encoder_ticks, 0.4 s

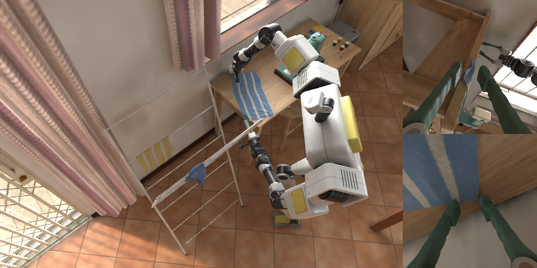R joints -34 134 0 86 -29 -6 22, 529 -751 786, 14 -46 -88, 96 29 0, 37. L joints 51 -4 -76 71 2 1 118, 418 -327 753, 32 -94 -13, 20 -7 98, 30. Torso joints 391. Camera 554 772 2408, 8 -51 -85, -99 -10 -4
1661,3572,2044,3028,1718,1974,2294,37,2626,2001,1183,2861,2068,2062,3391,30,391

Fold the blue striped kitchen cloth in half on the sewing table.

1642,3572,2051,3016,1726,1974,2296,37,2648,1957,1169,2798,2078,2070,3409,27,391
